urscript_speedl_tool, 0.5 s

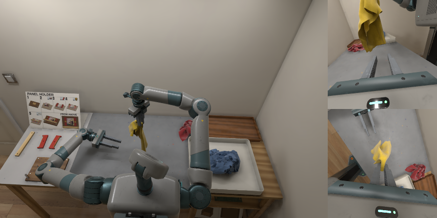R -125 973 863, 0 100 4, 62 -4 78, 14. L -301 1229 888, 96 18 -20, -20 0 -98, 40. Base. Camera 1349, 1 70 71, 100 -2 0

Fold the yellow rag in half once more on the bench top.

speedl(in_tool([0.000, 0.000, -0.008, 0.05, -0.02, -0.48]), a=5) # right
rq_move(241) # right
speedl(in_tool([0.002, -0.015, 0.036, -0.08, 0.01, 0.01]), a=5) # left
rq_move(175) # left
set_base([0.000, 0.000, 0.000])
